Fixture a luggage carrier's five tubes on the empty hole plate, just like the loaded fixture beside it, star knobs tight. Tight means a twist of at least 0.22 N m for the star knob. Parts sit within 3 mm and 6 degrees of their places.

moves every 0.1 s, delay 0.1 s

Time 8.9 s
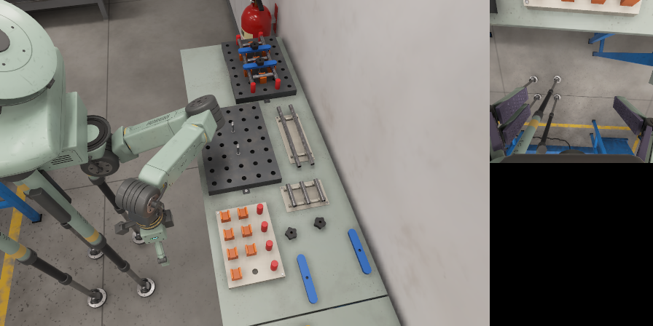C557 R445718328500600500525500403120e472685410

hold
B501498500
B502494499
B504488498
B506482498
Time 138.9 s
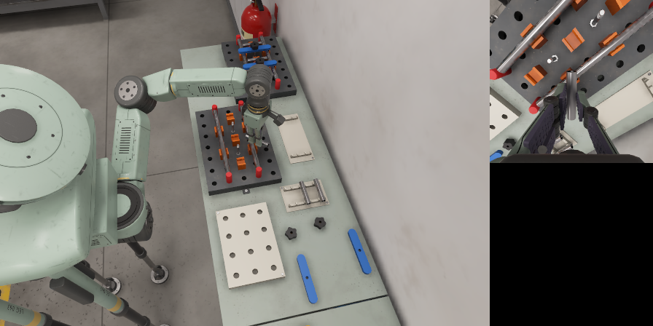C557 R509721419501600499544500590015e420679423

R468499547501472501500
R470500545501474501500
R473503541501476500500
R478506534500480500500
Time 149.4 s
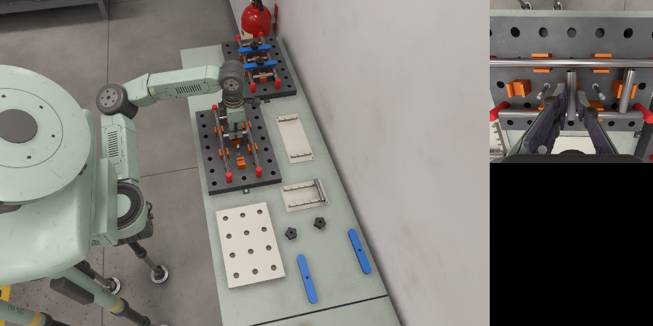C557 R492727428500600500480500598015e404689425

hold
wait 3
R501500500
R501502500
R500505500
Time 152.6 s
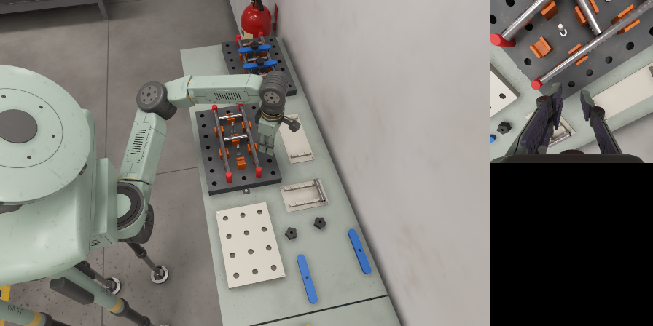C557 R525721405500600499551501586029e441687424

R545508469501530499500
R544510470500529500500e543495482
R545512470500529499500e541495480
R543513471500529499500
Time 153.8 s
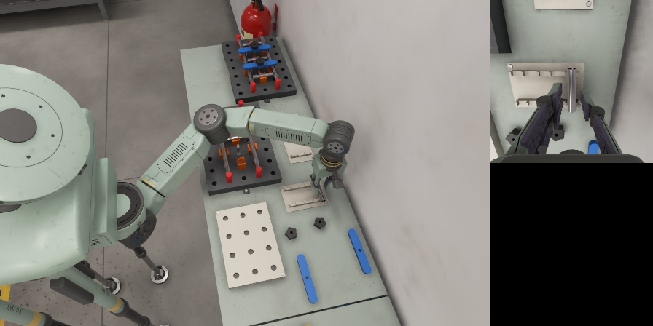C557 R561737380500600500598500520029e477694407

hold
hold
R500505500
R500509499
R500510500
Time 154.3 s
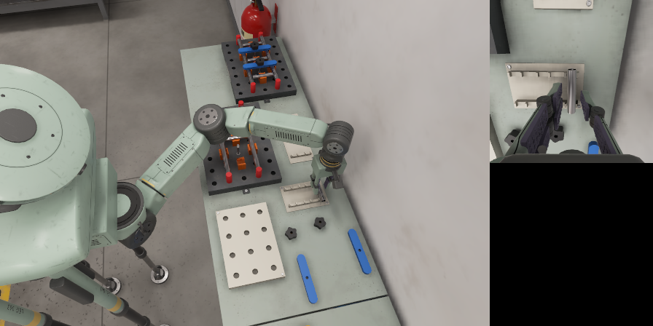C557 R561737380500600500598500520029e477694408

R500508500
R500505500
R500502500
hold
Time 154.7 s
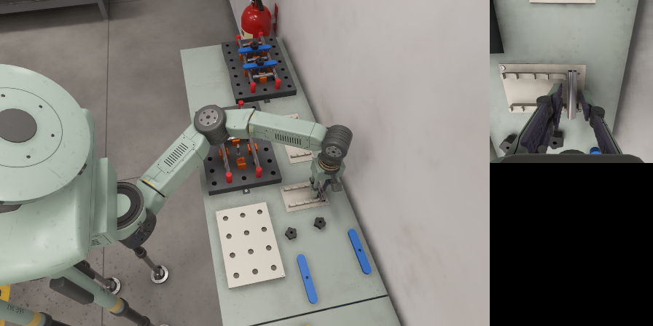C557 R561741380500600500598500520029e477696408

R500501500500500500471
hold
R500500500
hold
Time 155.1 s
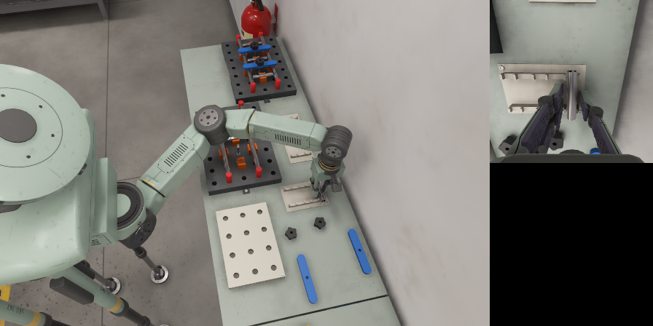C557 R561741380500600500598500520019e477696408

hold
hold
hold
hold
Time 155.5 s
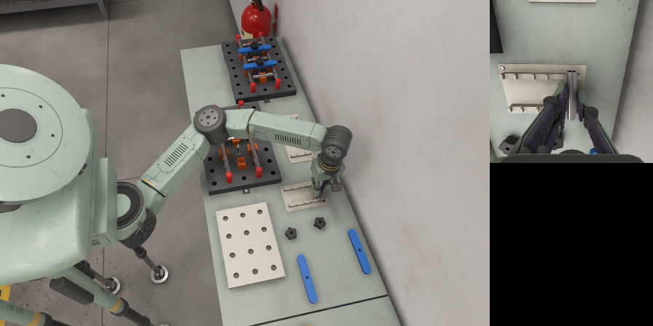C557 R561741380500600500598500520015e477696408

hold
hold
R500493500
R498485501500498500500
R488478504500490500500
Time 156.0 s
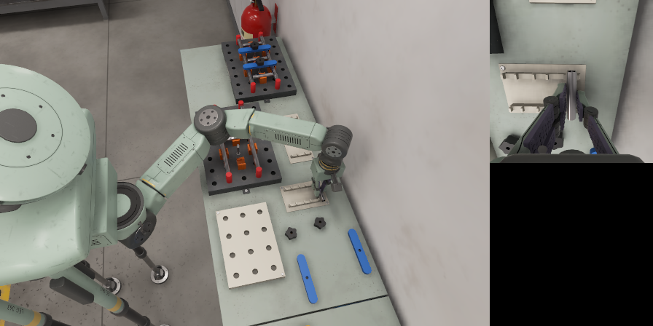C557 R561739380500600500598500520015e476694408

R476474508500481500500
R464475513500473500500
R455479516499467500500
R450484518499464501500
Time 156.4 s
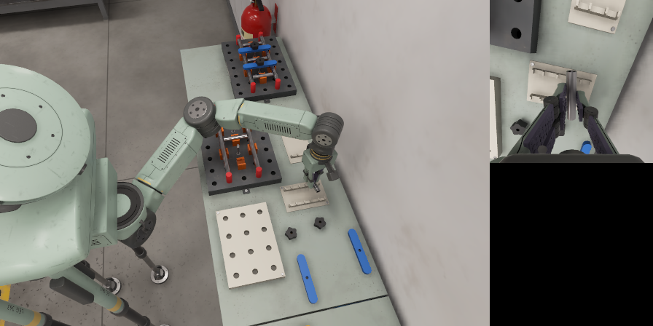C557 R551730384501600501589499545015e468689413

R447486519499462501500
R447489519499463501500
R446492519499463502500
R447495518499464502500
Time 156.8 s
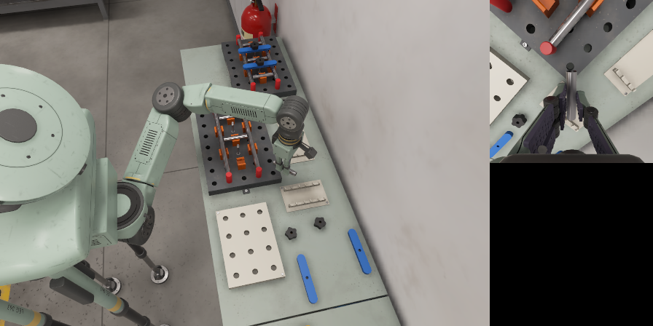C557 R526723393501600500546499589015e439682422

R448497518500464501500
R454499516500468501500
R462502513499474501500e461503501
R471506511499481501500e473513504
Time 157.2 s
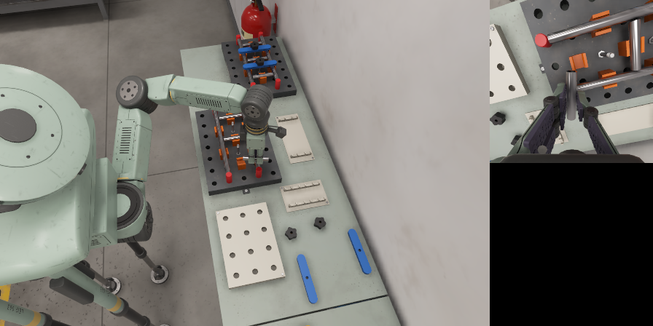C557 R505722400501600501497499600015e417680423

R479508508500487501500e481514504
R488510504500493501500
R495511502
R500507500
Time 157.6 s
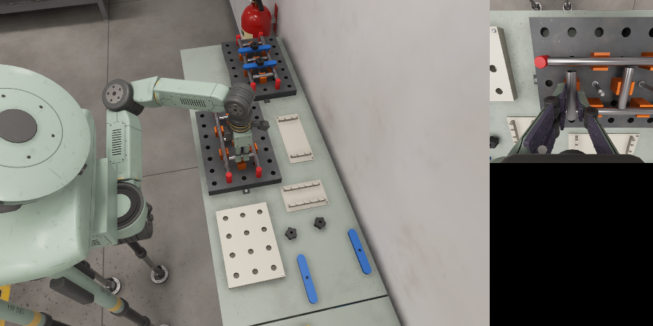C557 R497726403500600500480500598015e411684424

hold
hold
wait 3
R500501501
R501503501
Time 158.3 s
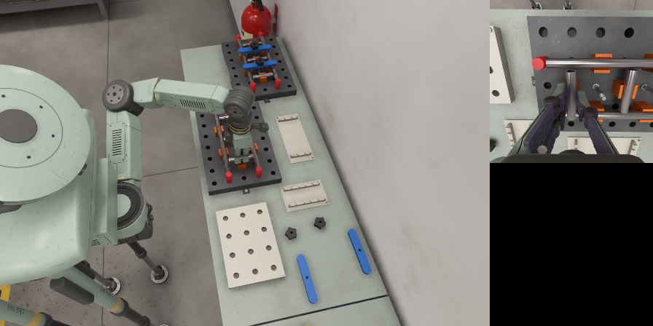C557 R497727403500600500480500598015e411685424

R500505500
R500506499
R500506500
R500505500
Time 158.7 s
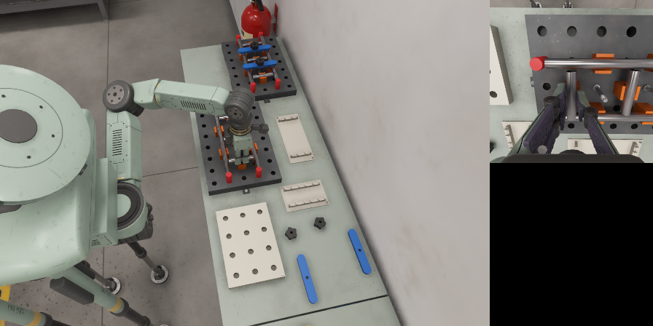C557 R497730403500600500480500598015e411686425

R500504500
hold
hold
R500499500500500500511
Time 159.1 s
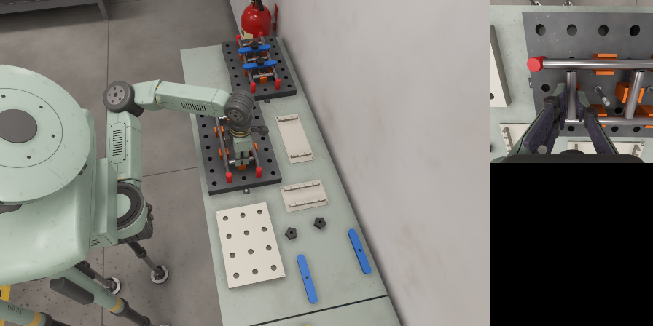C557 R497731403500600500480500598015e411686425

hold
R500500500
hold
hold
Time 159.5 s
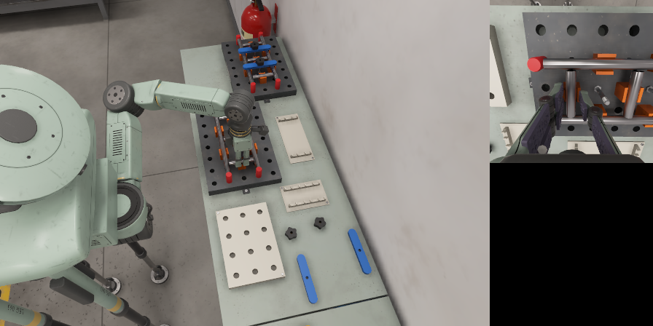C557 R497731403500600500480500598026e411686425

hold
R500494500
R501488499
R505487491500503500500
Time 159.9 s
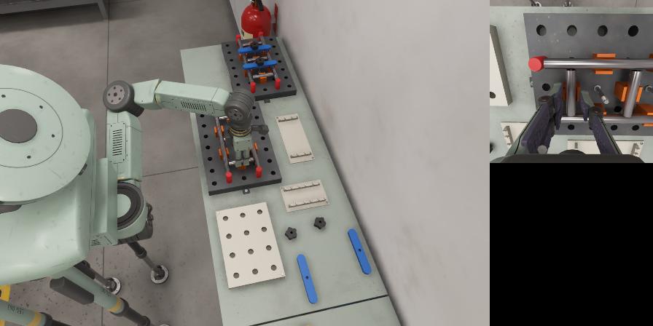C557 R497729403500600500480500598026e411686425

R510489480500507500512
R517493466500514500500
R522496457500520500500
R525498451500524500500
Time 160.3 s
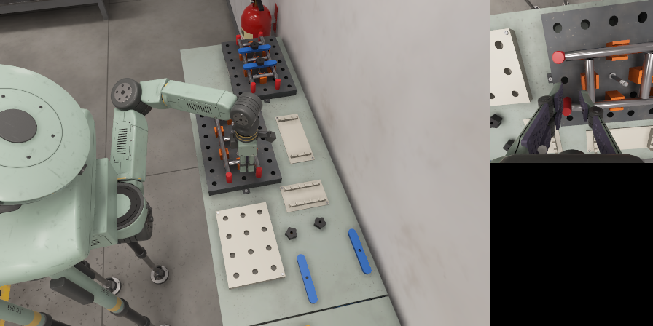C557 R503725392500600500496500600026e418683424

R525499451500525500500
R525501451500525500500
R526502451499524500500
R525503451499524499500
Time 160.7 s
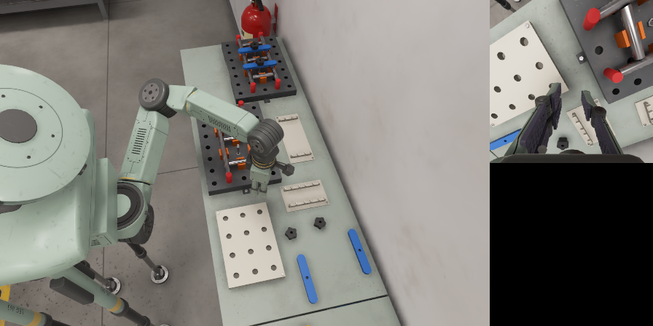C557 R514725370499600501533500594035e439681422

R525504450500525499500
R526505450500525499500
R526506451499525500500
R525507451499525500500
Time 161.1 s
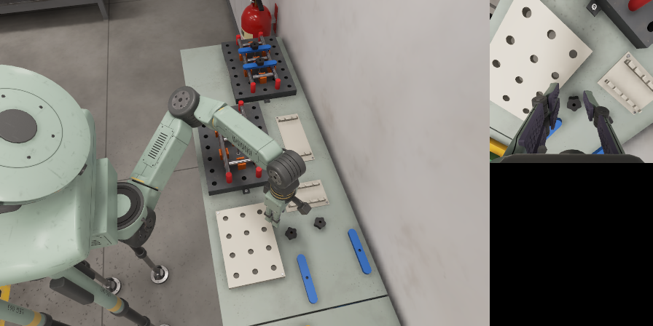C557 R525727348500600501566500575038e461681413

R525509451499525499500
R526510451499525499500
R525512452500524499500
R522514457500522499500
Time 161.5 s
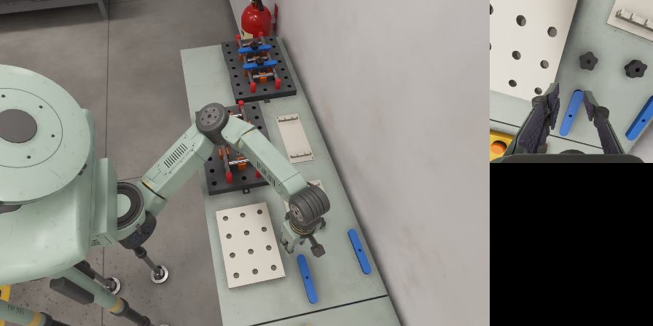C557 R537732324499600501591501541038e485685396

R519514463499519499500
R514515475499513499500
R510517483499508499500
R506515491
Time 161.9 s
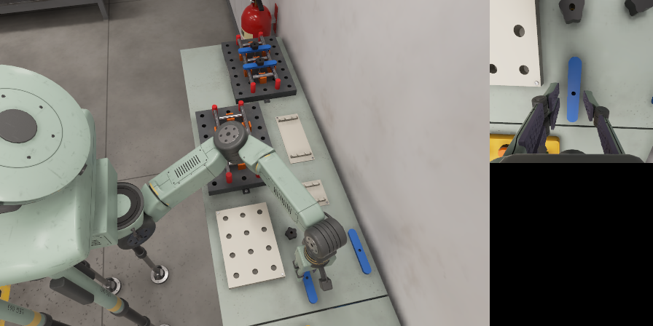C557 R543737312499600500598501521038e493688387

R502512498
R500507501
R500502501
hold
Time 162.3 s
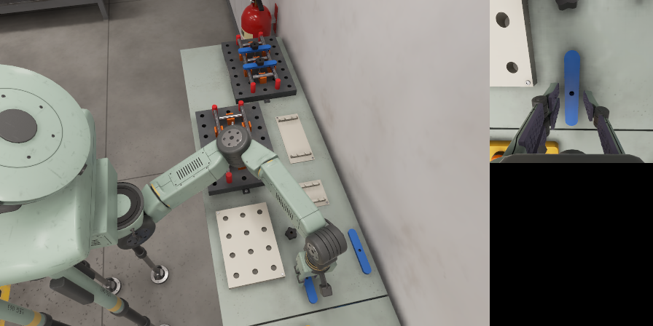C557 R544742311500600500598500520038e495691386

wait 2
R500503500
R500507500
R501509500
R501508500
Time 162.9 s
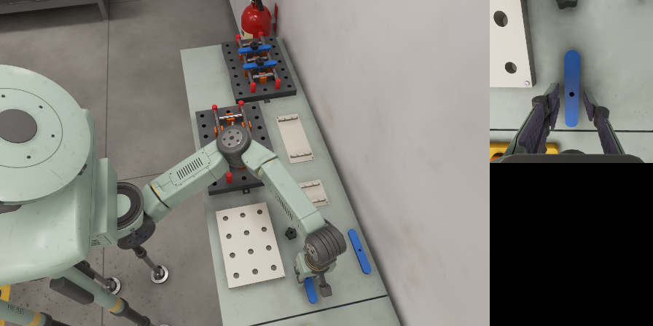C557 R544743311500600500598500520038e495692386

R500505500
R500503500
hold
hold
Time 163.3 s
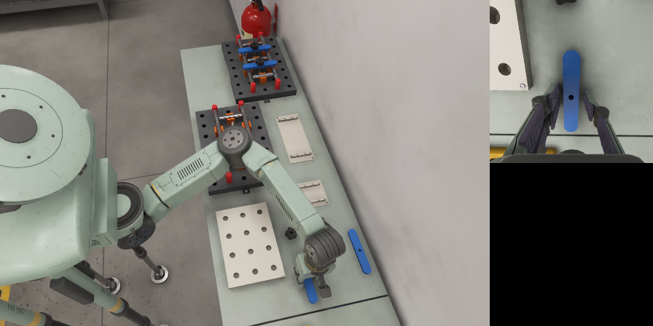C557 R545745311500600500598500520038e495693386

R500500500500500500462
hold
hold
hold
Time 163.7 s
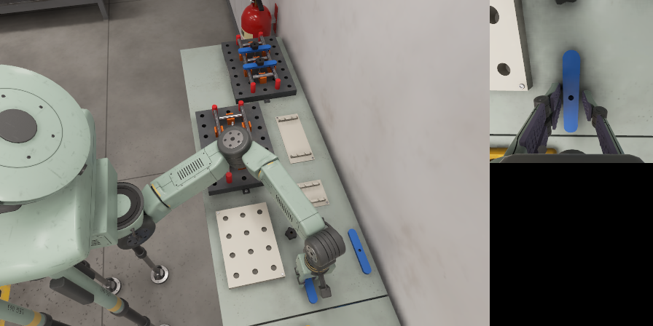C557 R545746311500600500598500520031e495693386

hold
hold
hold
hold
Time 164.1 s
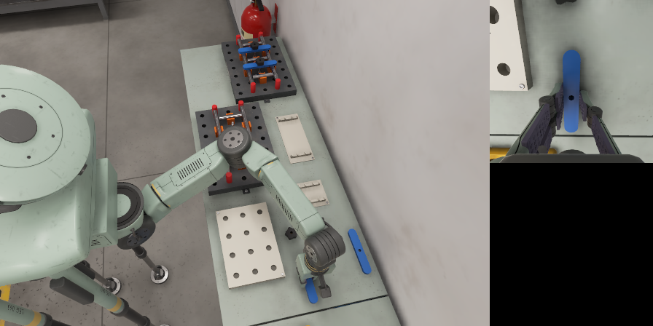C557 R545746311500600500598500520024e495693386

hold
hold
R500494500
R499486502
R495478511500497500500
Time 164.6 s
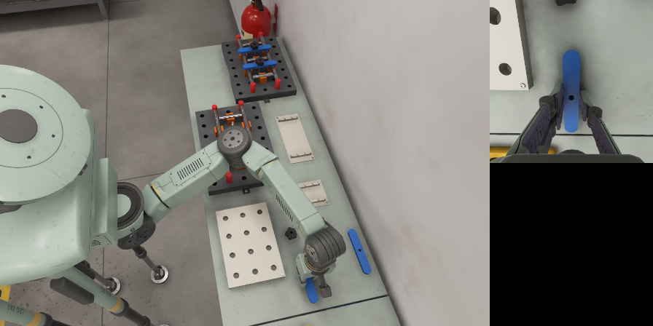C557 R544743311500600500598500520023e495692386

R490474523500493500500
R485474536500488500500
R481478544500484500500
R479482548501482500500
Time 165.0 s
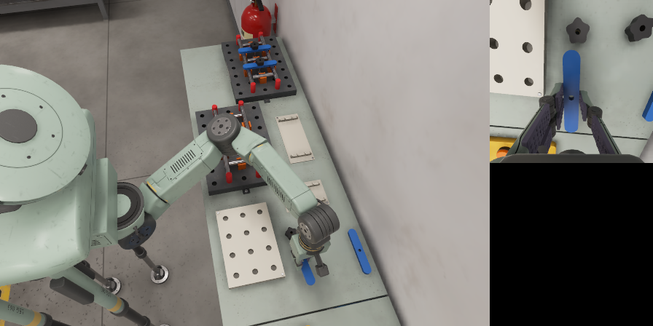C557 R540734322500600499594500533023e488687393

R478485550501481501500
R479487550500481501500
R479488550500482501500
R478489551500482501500
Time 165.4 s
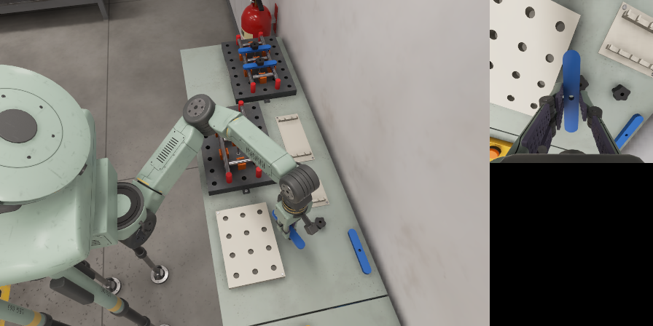C557 R529727347501600500579500561023e466683411

R478490550500482501500
R478491552501481500500
R478492550501482500500
R478493551500482501500
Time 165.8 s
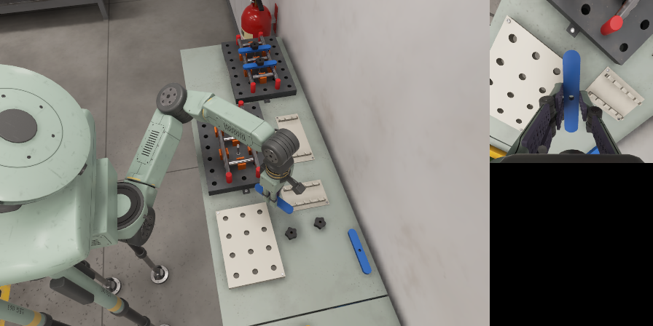C557 R519723370501600500559499581023e446682420

R479493550500482501500e461505512
R478494552500481501500e460505510
R478494551500482500500
R478495551501482500500
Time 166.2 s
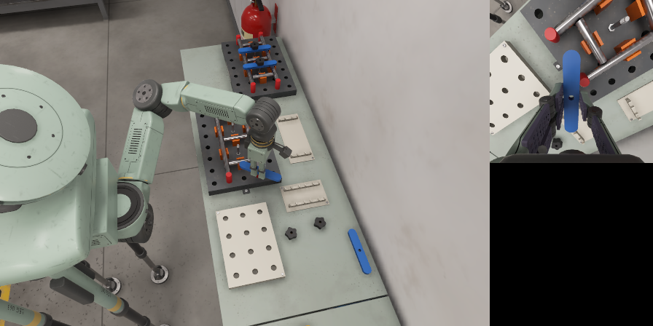C557 R511721389500600499538501593023e433684424

R479496551501482500500
R479496551500481501500
R478497552500481501500
R478498550501482500500
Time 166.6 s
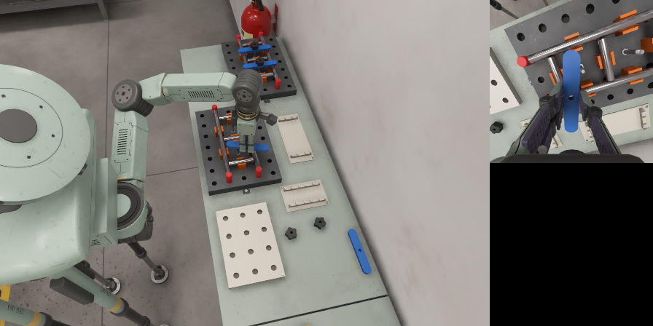C557 R500719415500600499507501600023e415685425

R479499549501483500500
R482500543501485500500
R485501536500488500500
R488503528500493500500
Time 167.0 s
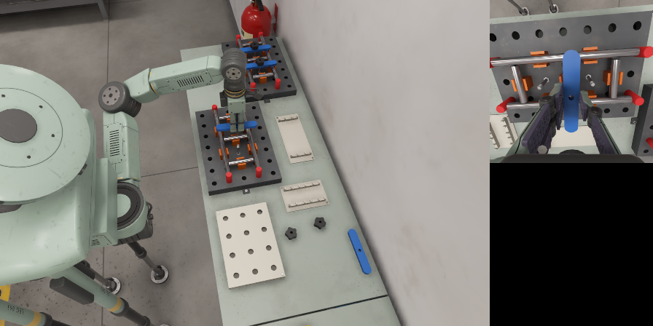C557 R492720434500600499484501599023e406687425

R491505521501496500500e492496497
R496508511e493492496
R499508503e496494497
R499505500e498496498
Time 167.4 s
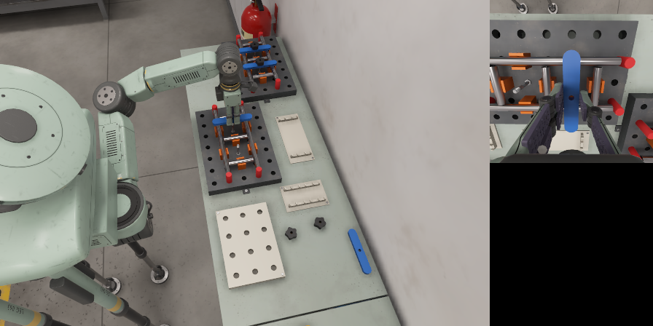C557 R490722440500600500480500598023e404685424

R500501500500500500500
hold
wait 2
R500500500
R501502500
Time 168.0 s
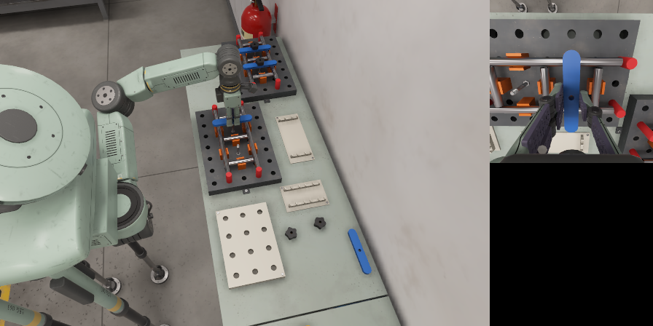C557 R490723440500600500480500598023e403685423

R501504500
R500505499
R500505499
R500505500
